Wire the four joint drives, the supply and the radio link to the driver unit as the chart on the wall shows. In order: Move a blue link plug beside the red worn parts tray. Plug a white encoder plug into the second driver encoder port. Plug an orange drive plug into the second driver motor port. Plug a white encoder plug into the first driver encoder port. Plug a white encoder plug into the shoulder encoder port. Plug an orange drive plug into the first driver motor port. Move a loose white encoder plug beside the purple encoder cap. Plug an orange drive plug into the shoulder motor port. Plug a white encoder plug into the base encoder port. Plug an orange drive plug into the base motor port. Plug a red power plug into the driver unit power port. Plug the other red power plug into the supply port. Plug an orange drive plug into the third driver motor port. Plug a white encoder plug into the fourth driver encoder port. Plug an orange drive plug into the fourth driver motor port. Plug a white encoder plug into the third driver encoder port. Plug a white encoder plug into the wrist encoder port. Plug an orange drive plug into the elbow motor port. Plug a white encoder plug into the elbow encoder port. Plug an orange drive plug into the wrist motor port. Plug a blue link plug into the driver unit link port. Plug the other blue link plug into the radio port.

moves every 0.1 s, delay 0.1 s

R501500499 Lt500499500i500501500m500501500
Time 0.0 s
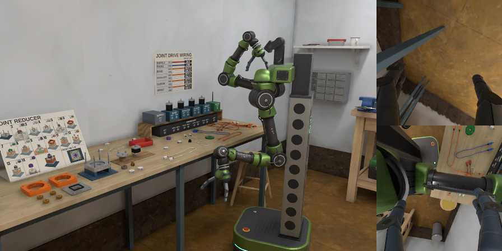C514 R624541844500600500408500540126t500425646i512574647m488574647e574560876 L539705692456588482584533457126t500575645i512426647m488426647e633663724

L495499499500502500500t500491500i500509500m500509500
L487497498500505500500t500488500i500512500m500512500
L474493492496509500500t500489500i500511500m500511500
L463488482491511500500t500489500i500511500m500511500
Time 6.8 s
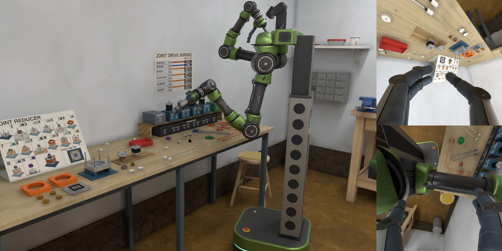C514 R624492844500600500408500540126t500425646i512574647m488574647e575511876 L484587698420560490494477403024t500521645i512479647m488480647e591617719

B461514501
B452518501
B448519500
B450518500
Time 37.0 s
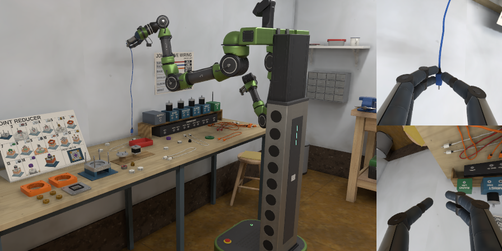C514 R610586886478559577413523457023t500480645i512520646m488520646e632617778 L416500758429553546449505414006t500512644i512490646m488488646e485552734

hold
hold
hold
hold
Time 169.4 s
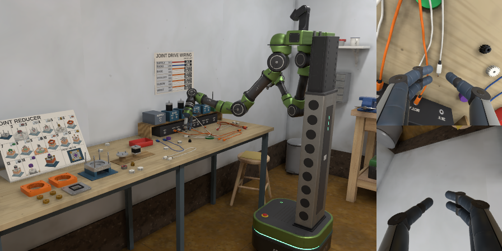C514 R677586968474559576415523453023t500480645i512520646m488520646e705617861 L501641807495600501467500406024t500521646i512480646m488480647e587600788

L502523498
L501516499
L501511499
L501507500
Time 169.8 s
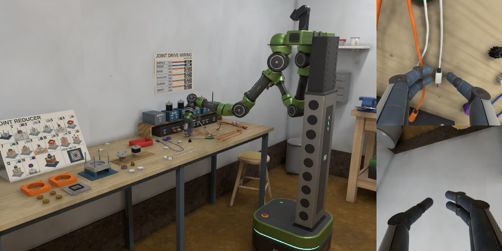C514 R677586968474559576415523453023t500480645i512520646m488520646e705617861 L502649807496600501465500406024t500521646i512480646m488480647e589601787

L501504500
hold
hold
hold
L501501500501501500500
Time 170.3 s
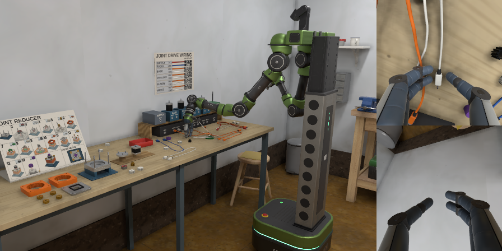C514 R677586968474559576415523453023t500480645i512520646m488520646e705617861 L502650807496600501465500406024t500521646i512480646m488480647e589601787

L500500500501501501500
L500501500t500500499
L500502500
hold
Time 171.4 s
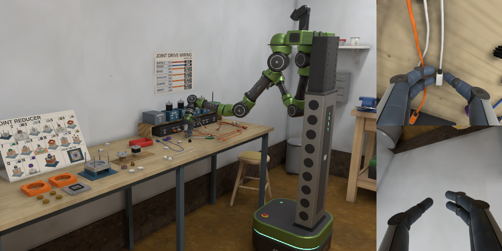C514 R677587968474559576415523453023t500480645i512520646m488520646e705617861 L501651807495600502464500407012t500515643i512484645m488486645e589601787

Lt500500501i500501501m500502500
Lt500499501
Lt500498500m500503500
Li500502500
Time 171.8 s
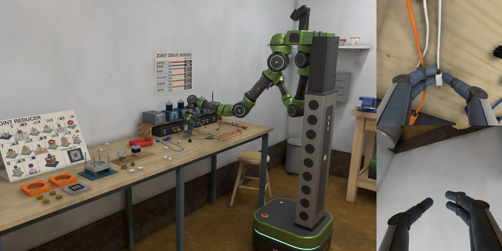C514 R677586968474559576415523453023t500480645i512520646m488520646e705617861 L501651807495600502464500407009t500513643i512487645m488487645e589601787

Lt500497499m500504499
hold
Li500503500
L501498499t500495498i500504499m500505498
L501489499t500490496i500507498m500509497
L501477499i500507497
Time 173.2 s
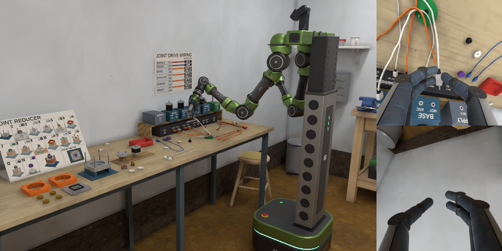C514 R677586968474559576415523453023t500480645i512520646m488520646e705617861 L510615809478598502451491413006t500512643i512489645m488488646e595605788

L550459511499513509500
L550459511500513509500
L543454510501512510500
L533448509503511511500
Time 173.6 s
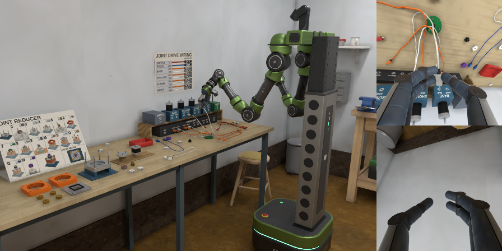C514 R677586968474559576415523453023t500480645i512520646m488520646e705617861 L527599813467594506440484422006t500511643i512489645m488488646e605609788

L518442507504510511500
L503439504504507511500
L486443501504503509500
L472453500503500506500
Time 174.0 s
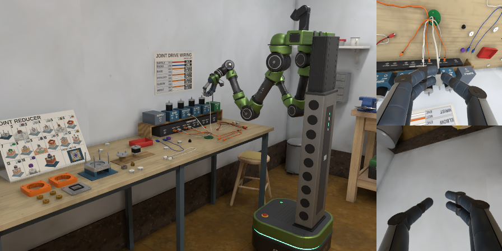C514 R677586968474559576415523453023t500480645i512520646m488520646e705617861 L532578816455588514434478428005t500511643i512490644m488488646e605608792

L462483499498498498500
L458515498494498491500
L461541498492499485500
L465552498492500484500
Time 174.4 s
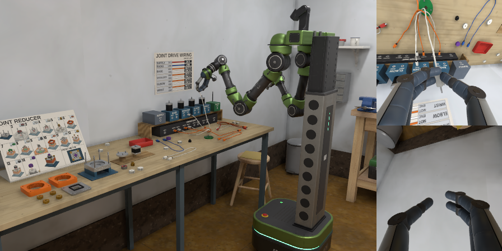C514 R677587968474559576415523453023t500480645i512520646m488520646e705617861 L519575816459591511434479428001t500510642i512495642m488488646e593600797

L469557500493501484500
L470558503495501485500
L471558507497501485500
L470557510498500486500
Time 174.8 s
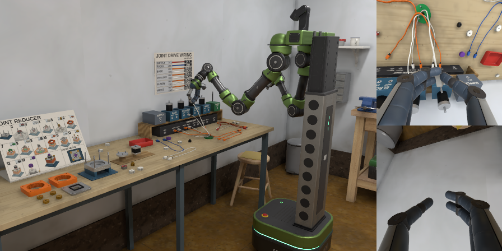C514 R677586968474559576415523453023t500480645i512520646m488520646e705617861 L507595817479598503430487430001t500510642i512495642m488488646e589599794

L471556514499500485500
L472553517499501486500
L477545517500501490500
L483535514
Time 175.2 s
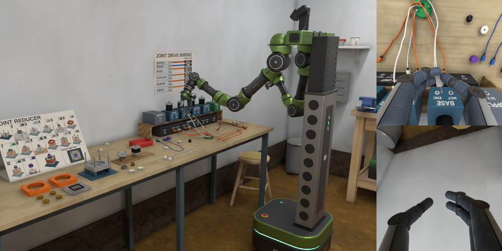C514 R677586968474559576415523453023t500480645i512520646m488520646e705617861 L497615822497600500428498430001t500510642i512495642m488488646e582593796

L491521509
hold
hold
hold
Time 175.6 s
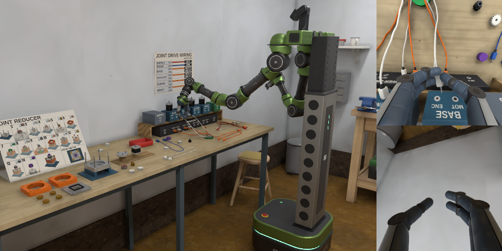C514 R677586968474559576415523453023t500480645i512520646m488520646e705617861 L493622825500600501428500431001t500510642i512495642m488488646e579590797

hold
L508495492
L515491484500499500500
L519489471500493500500
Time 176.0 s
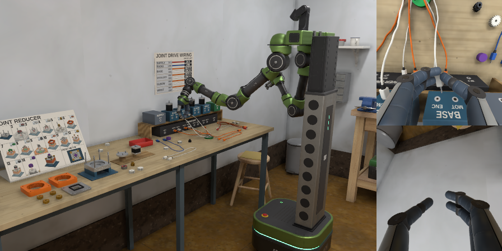C514 R677586968474559576415523453023t500480645i512520646m488520646e705617861 L494622825499600501428500431001t500510642i512495642m488488646e580591797

L518494463500488501500
L513514464501483501500
L509536471501481501500
L506552481501480501500
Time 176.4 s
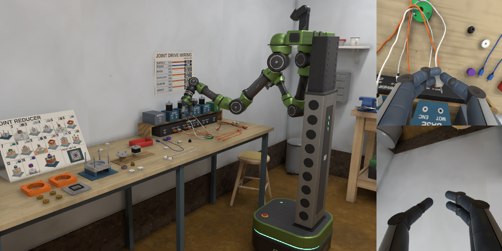C514 R677586968474559576415523453023t500480645i512520646m488520646e705617861 L500623812498600502440500420001t500510642i512495642m488488646e584597791

L504556487500481501500
L503551493500483501500
L502543497500486502500
L501532499500491502500
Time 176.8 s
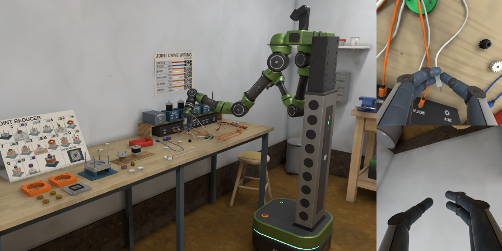C514 R677586968474559576415523453023t500480645i512520646m488520646e705617861 L501642808496600501460500408001t500510642i512495642m488488646e588600788

L501522500
L501513500
L501508500
hold
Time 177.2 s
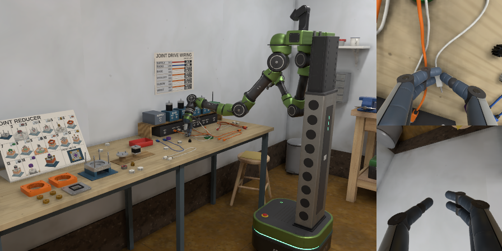C514 R677586968474559576415523453023t500480645i512520646m488520646e705617861 L501650807495600501465499406001t500510642i512496641m488488646e589601788

hold
hold
hold
hold
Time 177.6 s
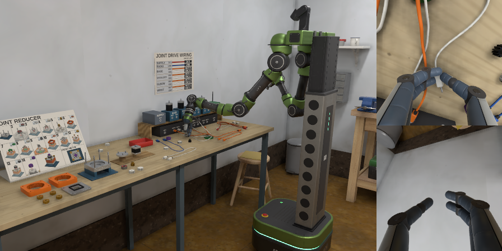C514 R677586968474559576415523453023t500480645i512520646m488520646e705617861 L501650807495600501465499406000t500510642i512497641m488488645e588601788

Lt500493498i500498502m500509497
Lt500500501i500493504m500503499
Lt500508502i500486505m500495500
Lt500511502i500483505m500492501
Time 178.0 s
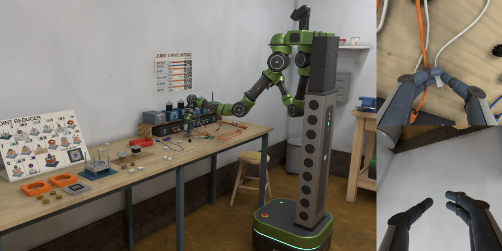C514 R677586968474559576415523453023t500480645i512520646m488520646e705617861 L501650807495600501465499406002t500511643i512497642m488488646e588601788

L501502500t500511502i500481505m500492501
Lt500506501i500482505m500494501
Lt500503501i500485504
Li500486504
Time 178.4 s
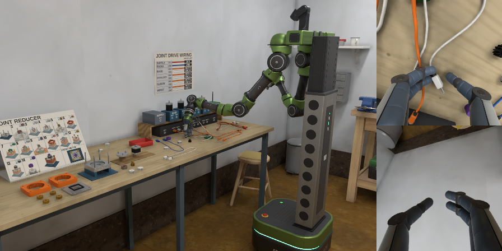C514 R677586968474559576415523453023t500480645i512520646m488520646e705617861 L501651807495600501465499406022t500521645i512485645m488479647e589601788

Li500486504
Li500486503
Li500486503m500501500
Lt500499500i500486504m500502500
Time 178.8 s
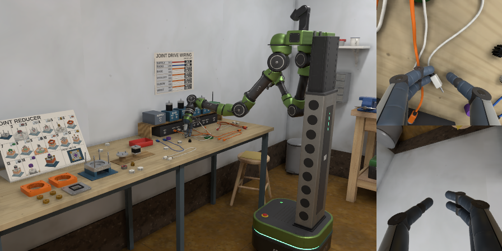C514 R677586968474559576415523453023t500480645i512520646m488520646e705617861 L501650807495600501465499406025t500522645i512482645m488477647e589601788

Li500486504
Lt500496499i500496502m500504499
Lt500499500i500497501m500503499
Lt500501500m500504499
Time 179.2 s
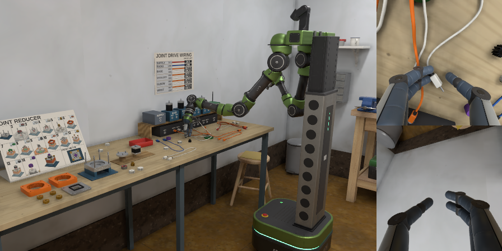C514 R677586968474559576415523453023t500480645i512520646m488520646e705617861 L501650807495600501465499406023t500520645i512481646m488477647e588601788

Li500496502
Lt500501500m500504499
L501498500i500494503
L501491500
L500488503i500493503
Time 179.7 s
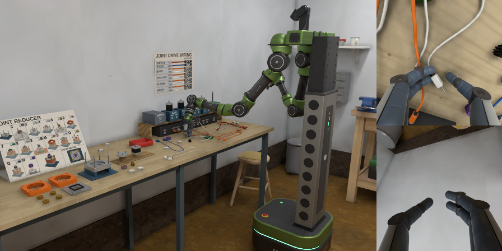C514 R677586968474559576415523453023t500480645i512520646m488520646e705617861 L501650808495600501465499406023t500521645i512483646m488479647e589601788

L498491507i500494502m500503500
L498498508i500497500
L499505505i500501499m500499500
L500507502i500503498m500498500
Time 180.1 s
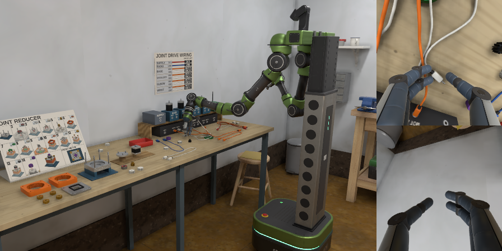C514 R677586968474559576415523453023t500480645i512520646m488520646e705617861 L500648810495600501465499406025t500521645i512477648m488482646e588600789

L500506500501499500500i500503499
L501504499i500503499
Lm500499501
hold
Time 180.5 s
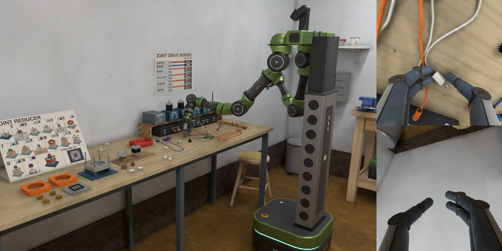C514 R677586968474559576415523453023t500480645i512520646m488520646e705617861 L500650810495600502465500406024t500521645i512479646m488481646e587599789

Li500502500m500499501
Lm500499500
hold
L500498499
L500491499
L499489501
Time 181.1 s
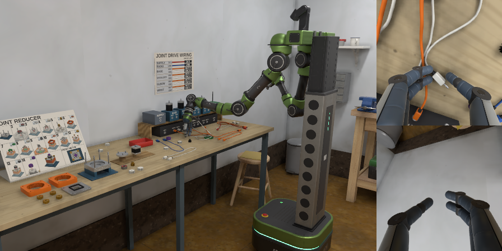C514 R677586968474559576415523453023t500480645i512520646m488520646e705617861 L500650810495600502466500406024t500521645i512480646m488480647e587599789

L498493503
L499500504i500499500
L499506503
L500507502
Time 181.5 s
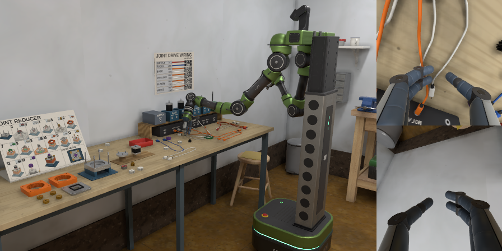C514 R677586968474559576415523453023t500480645i512520646m488520646e705617861 L500648811495600502466500406023t500521645i512481646m488480647e586599790

L500506500
L501504500
hold
hold
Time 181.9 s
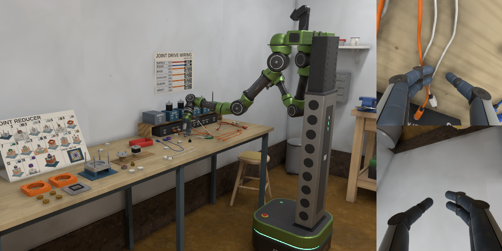C514 R677586968474559576415523453023t500480645i512520646m488520646e705617861 L499650812495600502466500406024t500521645i512480646m488480647e586598790

hold
L499500496
L497500493
L493500488
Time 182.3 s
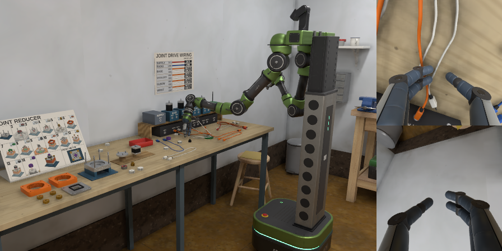C514 R677586968474559576415523453023t500480645i512520646m488520646e705617861 L499650812495600502466500406024t500521645i512480646m488480647e586598790

L491500485
L490500483
L490500483i500500501
L489500482
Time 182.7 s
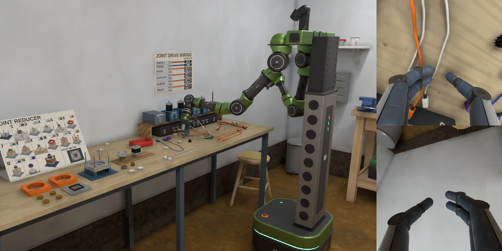C514 R677586968474559576415523453023t500480645i512520646m488520646e705617861 L496650807495600502466500406024t500521645i512480646m488479647e584598788

L489501482m500501500
L489501482
L490501482i500502500
L491501484
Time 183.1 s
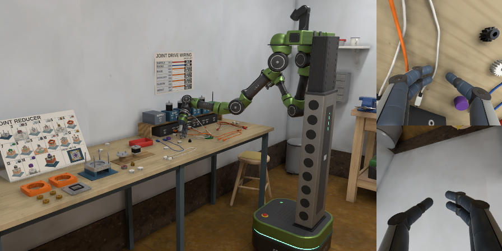C514 R677586968474559576415523453023t500480645i512520646m488520646e705617861 L492650801495600502466500406025t500521645i512479647m488480647e582596786

L492501485
L494501489
L496501493i500503500
hold
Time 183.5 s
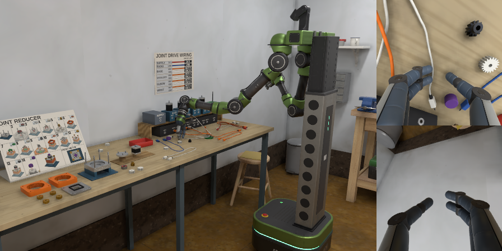C514 R677586968474559576415523453023t500480645i512520646m488520646e705617861 L489650796496600502466500406024t500521645i512479647m488480647e580595784

hold
hold
L498496501
L495492504499501500500i500502499
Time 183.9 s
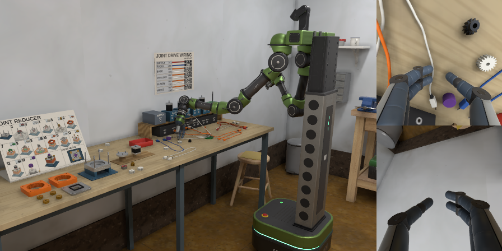C514 R677586968474559576415523453023t500480645i512520646m488520646e705617861 L488650795495600502466500406024t500521645i512480647m488480647e579595784

L489489511
L484490516i500499500
L482495517500501500500
L485502514
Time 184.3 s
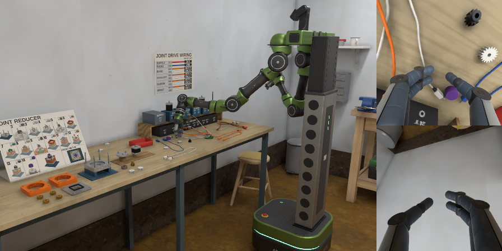C514 R677586968474559576415523453023t500480645i512520646m488520646e705617861 L485648798496600501465500406023t500521645i512482646m488480647e575590787

L491507509
L496508504
L500506501
L501504499
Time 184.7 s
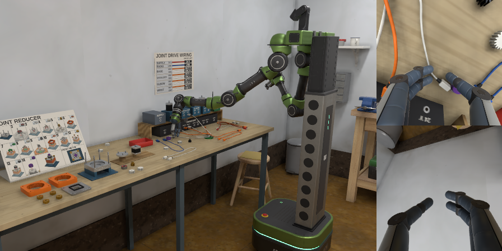C514 R677586968474559576415523453023t500480645i512520646m488520646e705617861 L480650803496600501464500407023t500521645i512481647m488480647e570584790

hold
L501503499
hold
Li500499501
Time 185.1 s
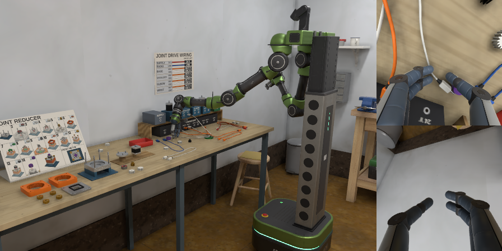C514 R678586968474559576415523453023t500480645i512520646m488520646e705617861 L480650803496600502464500407023t500521645i512481646m488480647e569583790

Li500498501
L501502499
L501500499500497501500
L501497500500493501500
L501493502500488501500i500497501
L501490505500485500500
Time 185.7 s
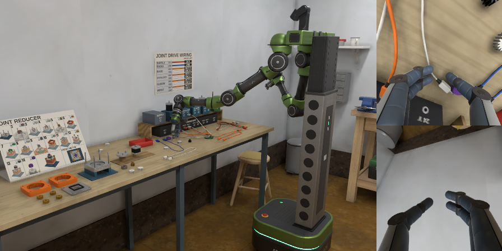C514 R677586968474559576415523453023t500480645i512520646m488520646e705617861 L480650803495600502469500405024t500521645i512480646m488480647e569583790

L501493508500485500500i500499500
L502499510500487500500i500501500
L503505507
L502507504
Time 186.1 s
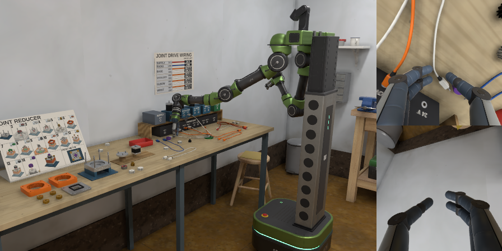C514 R677586968474559576415523453023t500480645i512520646m488520646e705617861 L480649806495600501486500401024t500521645i512479647m488480647e565576793

L502506501500499500500
L501503500
L502502499
hold
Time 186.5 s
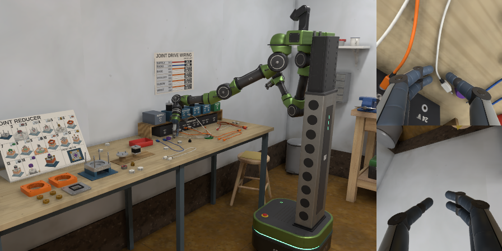C514 R677586968474559576415523453023t500480645i512520646m488520646e705617861 L480650807495600500488500401023t500521645i512480646m488480647e563573794

hold
Lt500496500i500504500m500505500
hold
Lt500496500m500505500
Lt500496500i500504500m500505500
